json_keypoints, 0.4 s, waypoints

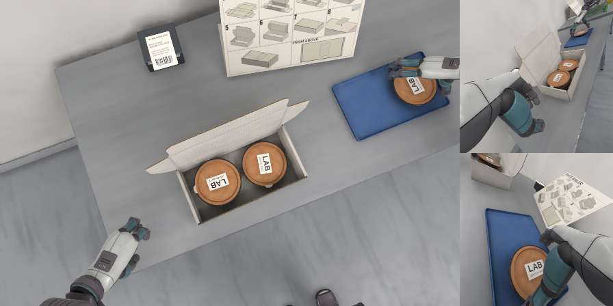R 787 -509 44, 2 1 -100, 70 71 2, 119, tips 22 -29 143, 30 144 144, 6 145 145. L 654 424 193, 0 -11 -99, -78 62 -7, 37, tips 21 -29 153, 30 -87 155, 6 -87 154. Base. Camera 635 189 1079, 17 -7 -98, -39 -92 0
{"right": {"points": [784.0, -509.9, 164.4, 738.3, -558.3, 42.7, 835.4, -458.9, 46.2], "thumb": [21.6, -29.0, 143.0], "index": [30.2, 144.4, 144.2], "middle": [5.9, 145.3, 144.9]}, "left": {"points": [653.8, 437.4, 312.1, 631.9, 442.2, 190.8, 676.4, 406.5, 194.9], "thumb": [21.0, -29.4, 153.1], "index": [30.0, -86.5, 154.5], "middle": [5.5, -87.4, 154.1]}, "base": [0.0, 0.0, 0.000]}

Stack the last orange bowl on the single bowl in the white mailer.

{"right": {"points": [782.9, -509.2, 140.4, 737.8, -557.9, 18.7, 834.3, -458.0, 22.3], "thumb": [21.7, -29.4, 142.5], "index": [30.2, 144.9, 143.8], "middle": [5.9, 145.8, 144.5]}, "left": {"points": [653.9, 436.1, 312.1, 632.6, 441.2, 190.7, 677.2, 405.4, 194.9], "thumb": [21.2, -29.6, 153.1]}, "base": [0.2, -0.5, 0.000]}
